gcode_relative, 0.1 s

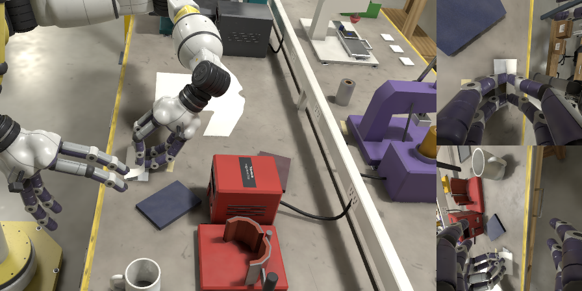R 684 -3 1001, 51 39 -77, -61 -47 -64, 202, tips 29 -117 235, 29 117 235, -29 117 235, -29 -117 235. L 631 281 920, -40 -41 -82, -65 -50 57, 0, tips 28 5 233, 29 -13 237, -29 -11 236, -29 7 233. Camera 1296 -502 1842, -35 68 -64, 83 54 12

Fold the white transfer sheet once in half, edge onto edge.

T1 G91 G1 X0.0 Y-0.1 Z0.0
T2 G91 G1 X0.6 Y-0.1 Z-2.6 A0.1 B-1.1 C-0.1 S0.0
